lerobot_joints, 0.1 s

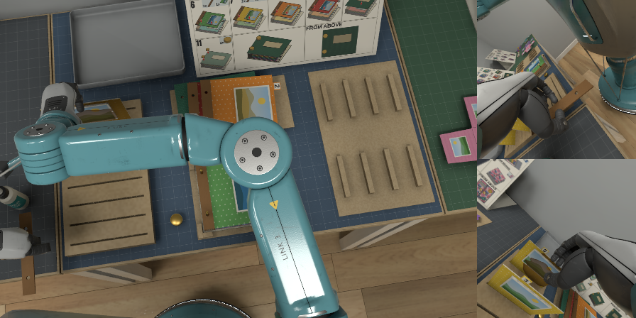R joints 119 -4 -91 84 62 -87 87, 554 102 196, 12 -1 -99, 99 4 11, 27, tips 15 26 124, 21 68 125, 4 68 125. L joints 115 83 -104 135 114 -58 -45, 346 229 92, 0 0 -100, -1 100 0, 9, tips 17 -30 107, 18 -62 109, 6 -45 64. Torso joints 202. Base. Camera 199 -143 979, 29 -4 -95, -14 -99 0
{"right_j1.pos": 118.5, "right_j2.pos": -3.6, "right_j3.pos": -91.5, "right_j4.pos": 84.4, "right_j5.pos": 62.1, "right_j6.pos": -86.7, "right_j7.pos": 86.6, "right_grip.pos": 28, "right_thumb_x.pos": 15.4, "right_thumb_y.pos": 26.0, "right_thumb_z.pos": 124.1, "right_index_x.pos": 21.1, "right_index_y.pos": 67.7, "right_index_z.pos": 125.1, "right_middle_x.pos": 4.0, "right_middle_y.pos": 67.6, "right_middle_z.pos": 125.2, "left_j1.pos": 114.8, "left_j2.pos": 82.7, "left_j3.pos": -104.5, "left_j4.pos": 135.2, "left_j5.pos": 114.2, "left_j6.pos": -58.3, "left_j7.pos": -45.0, "left_grip.pos": 9, "left_thumb_x.pos": 17.4, "left_thumb_y.pos": -29.5, "left_thumb_z.pos": 107.2, "left_index_x.pos": 17.8, "left_index_y.pos": -61.8, "left_index_z.pos": 108.6, "left_middle_x.pos": 6.4, "left_middle_y.pos": -44.6, "left_middle_z.pos": 64.4, "t1.pos": 201.7, "forward.pos": 0.0, "left.pos": 0.0, "turn_left.pos": 0.0}

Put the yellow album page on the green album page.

{"right_j1.pos": 118.6, "right_j2.pos": -3.2, "right_j3.pos": -91.4, "right_j4.pos": 90.2, "right_j5.pos": 61.0, "right_j6.pos": -89.7, "right_j7.pos": 92.3, "right_grip.pos": 28, "right_thumb_x.pos": 15.4, "right_thumb_y.pos": 25.7, "right_thumb_z.pos": 124.1, "right_index_x.pos": 21.0, "right_index_y.pos": 67.6, "right_index_z.pos": 125.0, "right_middle_x.pos": 3.9, "right_middle_y.pos": 67.8, "right_middle_z.pos": 125.2, "left_j1.pos": 114.7, "left_j2.pos": 82.6, "left_j3.pos": -104.5, "left_j4.pos": 135.1, "left_j5.pos": 114.2, "left_j6.pos": -58.3, "left_j7.pos": -45.1, "left_grip.pos": 0, "left_thumb_x.pos": 17.2, "left_thumb_y.pos": -32.5, "left_thumb_z.pos": 105.1, "left_index_x.pos": 18.7, "left_index_y.pos": -56.1, "left_index_z.pos": 105.7, "left_middle_x.pos": 6.4, "left_middle_y.pos": -44.6, "left_middle_z.pos": 64.3, "t1.pos": 202.1, "forward.pos": 0.0, "left.pos": 0.0, "turn_left.pos": 0.0}
